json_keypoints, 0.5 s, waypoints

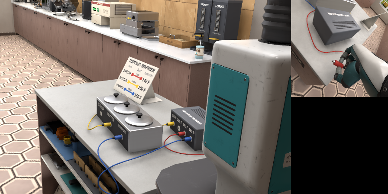R 474 -479 74, -4 7 -100, 86 52 0, 3, tips 18 33 106, 18 58 108, 6 45 63, -10 43 56, -22 42 51. Base. Camera -401 428 600, 85 -41 -33, -42 -91 5
{"arm": {"points": [478.7, -487.3, 193.9, 464.4, -485.6, 74.2, 484.5, -473.4, 74.3], "thumb": [17.6, 33.1, 106.3], "index": [18.4, 58.1, 107.5], "middle": [6.4, 45.1, 62.8], "ring": [-10.2, 42.6, 56.4], "little": [-21.9, 41.9, 51.1]}, "base": [0.0, 0.0, 0.000]}

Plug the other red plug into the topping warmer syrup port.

{"arm": {"points": [488.1, -476.0, 232.6, 476.7, -469.8, 112.9, 496.6, -464.9, 113.0], "thumb": [17.7, 37.0, 104.4], "index": [19.3, 52.3, 104.6], "ring": [-10.4, 42.8, 56.2], "little": [-21.5, 41.9, 51.0]}, "base": [0.0, -0.1, 0.000]}
